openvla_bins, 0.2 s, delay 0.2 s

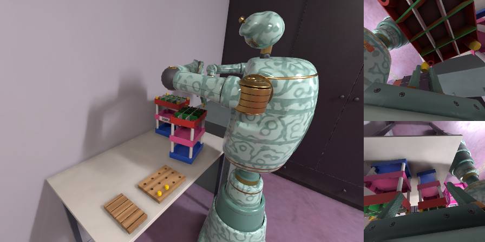R 173 -178 1293, -26 97 -5, 90 22 -38, 110. L 133 -113 1054, 25 84 49, -32 -40 86, 19. Base. Camera 679, 4 -91 -42

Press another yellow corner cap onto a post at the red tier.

128 128 128 128 128 128 255 129 131 132 128 127 128 1 128 128 128
